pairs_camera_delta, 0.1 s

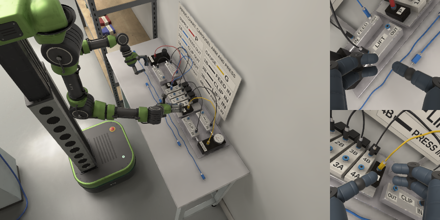R 84 -26 1432, 80 -17 57, 60 19 -78, 22, tips 0 -20 130, 12 19 131, -12 19 131. L -119 -266 1602, 73 37 58, -40 91 -9, 21, tips 0 20 130, 12 -19 130, -12 -19 130. Base. Camera 2105, 0 -54 -84

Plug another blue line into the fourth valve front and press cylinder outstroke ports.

R: position x=-6 y=+64 z=-24 rotation rx=-16.0 ry=-7.4 rz=-3.1 grip=-1 thumb thumb_x=+0 thumb_y=+0 thumb_z=+0 index index_x=+0 index_y=+0 index_z=+0 middle middle_x=+0 middle_y=+0 middle_z=+0 | L: position x=-4 y=+23 z=-4 rotation rx=+8.0 ry=-7.4 rz=+10.8 thumb thumb_x=+0 thumb_y=+0 thumb_z=+0 index index_x=+0 index_y=+0 index_z=+0 middle middle_x=+0 middle_y=+0 middle_z=+0 | base forward=+0 left=+0 turn_left=+0.0
